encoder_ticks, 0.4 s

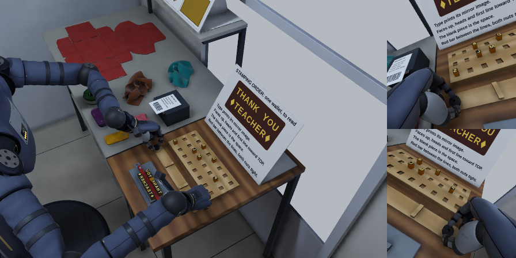R joints 38 62 -35 90 79 -56 4, 583 -357 30, -2 25 -97, 97 23 4, 8, tips 16 30 124, 16 63 125, 6 44 69, -9 40 61, -21 40 55. L joints 68 9 -83 97 27 -93 107, 544 -72 32, 12 -22 -97, -94 -34 -4, 8, tips 15 -31 124, 15 -64 125, 7 -44 69, -10 -40 61, -21 -39 55. Torso joints 630. Camera 346 -934 1061, 26 63 -73, 92 -38 0
2481,2750,1644,3071,2953,1411,2095,8,16,30,124,16,63,125,6,44,69,-9,40,61,-21,40,55,2823,2150,1102,3154,2358,989,3262,8,15,-31,124,15,-64,125,7,-44,69,-10,-40,61,-21,-39,55,630

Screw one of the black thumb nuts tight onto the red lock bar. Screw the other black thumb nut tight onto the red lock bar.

2407,2873,1671,3273,2916,1446,2285,0,16,39,122,16,56,123,6,44,65,-10,41,58,-21,41,52,2846,2098,1104,3210,2386,945,3253,0,16,-37,123,16,-58,124,7,-45,65,-10,-41,58,-21,-40,52,630
